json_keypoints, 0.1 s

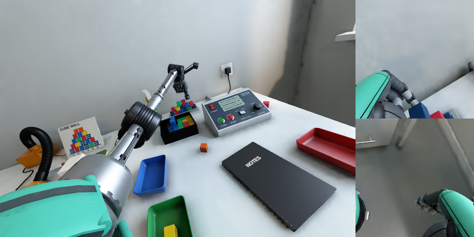R 168 -340 517, -33 0 -94, 94 0 -33, 96, tips 15 -12 123, 21 106 124, 4 106 125, -13 107 122, -28 104 102. L 738 616 852, 16 2 -99, -55 -83 -10, 11, tips 15 -28 124, 15 -63 125, 7 -45 63, -10 -42 56, -22 -42 51. Base. Head 48 15. Camera 232 69 1119, 51 72 -48, 69 -67 -28
{"right": {"points": [207.8, -340.8, 629.9, 113.2, -340.6, 536.1, 222.6, -340.2, 497.5], "thumb": [15.0, -12.0, 123.1], "index": [21.1, 105.7, 124.2], "middle": [4.0, 106.2, 125.3], "ring": [-12.5, 106.7, 121.6], "little": [-28.2, 104.4, 102.2]}, "left": {"points": [719.2, 614.0, 970.6, 729.6, 603.1, 850.5, 746.8, 629.0, 853.7], "thumb": [14.9, -27.7, 124.1], "index": [15.5, -63.2, 125.1], "middle": [7.0, -44.7, 63.1], "ring": [-9.8, -42.1, 56.4], "little": [-21.8, -41.8, 50.6]}, "base": [0.0, 0.0, 0.000], "head": [0.836, 0.261]}

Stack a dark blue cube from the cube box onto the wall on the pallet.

{"right": {"points": [207.9, -340.9, 629.9, 113.3, -340.6, 536.0, 222.6, -340.3, 497.4], "thumb": [14.9, -11.9, 123.1]}, "left": {"points": [718.4, 612.2, 964.3, 730.7, 607.1, 844.6, 741.6, 623.8, 846.7], "thumb": [16.1, -41.8, 120.4], "index": [17.0, -51.5, 121.4], "middle": [6.9, -44.8, 63.1], "ring": [-9.9, -42.2, 56.3], "little": [-21.5, -41.8, 50.5]}, "head": [0.835, 0.264]}
